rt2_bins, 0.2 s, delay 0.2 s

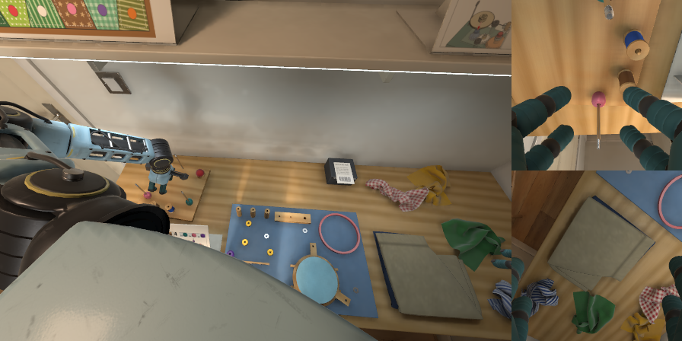R 378 -439 413, 0 0 -100, 50 87 0, 112, tips 19 -66 131, 19 66 131, -19 66 131, -19 -66 131. L 260 528 176, -12 34 -93, -94 -34 -1, 40, tips 19 28 131, 19 -28 131, -19 -28 131, -19 28 131. Base. Head 29 57. Camera 113 33 840, 47 26 -84, 48 -88 0

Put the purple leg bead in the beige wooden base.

0 128 128 128 128 128 128 0 128 128 128 128 128 128 128 128 128 128 128 128 138 93 128 128 128 128 163 128 128 128 128 128 128 128 128 128 128 128 128 128 128 128 128 128
